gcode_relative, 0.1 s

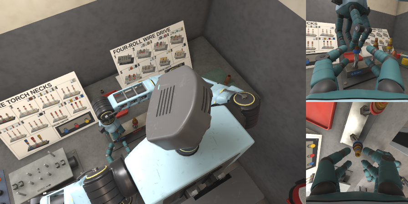R 349 145 145, 0 0 -100, -91 -42 0, 27, tips 18 -22 131, 19 21 131, -19 22 131, -19 -22 131. L 290 151 120, 90 -38 22, -39 -92 0, 42, tips 19 29 131, 19 -30 132, -19 -29 131, -19 29 131. Base. Camera -88 165 1079, 45 -23 -86, -49 -87 -2

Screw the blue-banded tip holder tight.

T1 G91 G1 X-2.4 Y-2.4 Z0.1 A0.0 B0.0 C9.2 S27.1
T2 G91 G1 X0.0 Y0.0 Z0.0 A0.0 B0.0 C0.0 S41.9
